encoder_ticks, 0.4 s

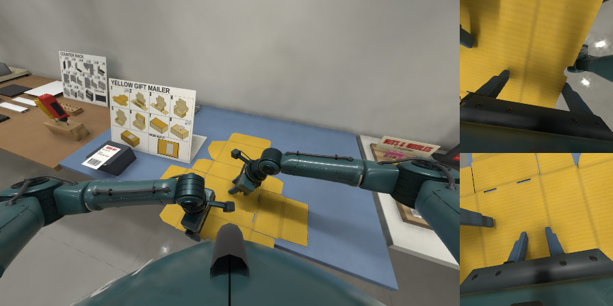R joints 64 33 -92 98 67 -47 -3, 457 -15 18, 18 48 -86, 94 -34 0, 36. L joints 56 34 -88 120 51 -87 -24, 333 80 15, 11 -4 -99, -93 34 -11, 105. Torso joints 389. Base. Head 0 45. Camera 110 0 540, 71 0 -71, 0 -100 0
2780,2419,1007,3162,2815,1510,2016,36,2690,2434,1043,3415,2633,1062,1780,105,389,0,0,2048,2047,2559

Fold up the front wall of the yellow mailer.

2777,2417,1001,3156,2815,1506,2013,36,2722,2428,1073,3428,2675,1030,1781,104,389,0,0,2048,2046,2559
